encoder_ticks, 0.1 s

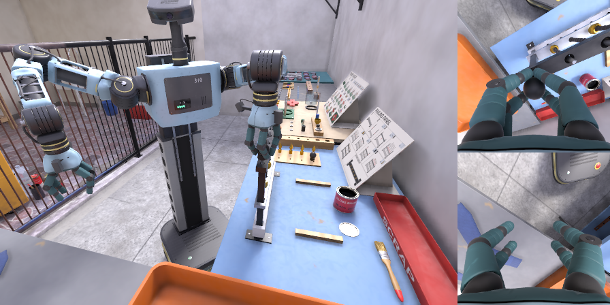R joints 43 126 -58 130 105 -67 -71, 272 -459 222, 0 1 -100, 18 98 0, 59, tips 19 -38 131, 19 37 131, -19 37 131, -19 -37 131. L joints 103 4 -91 52 -80 98 155, 558 16 331, 0 0 -100, -27 96 0, 0, tips 19 6 131, 19 -9 131, -19 -8 131, -19 16 131. Torso joints 693. Base. Camera 970 -341 618, -76 45 -47, 53 85 -3
2537,3479,1384,3523,3242,1284,1237,59,19,-38,131,19,37,131,-19,37,131,-19,-37,131,3223,2091,1018,2643,1140,3164,3813,0,19,6,131,19,-9,131,-19,-8,131,-19,16,131,693,0,0,2048

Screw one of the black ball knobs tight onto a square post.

2537,3479,1384,3523,3242,1284,1238,59,19,-38,131,19,38,131,-19,38,131,-19,-38,131,3217,2098,1015,2655,1137,3158,3816,0,19,6,131,19,-8,131,-19,-7,131,-19,16,131,693,0,0,2048
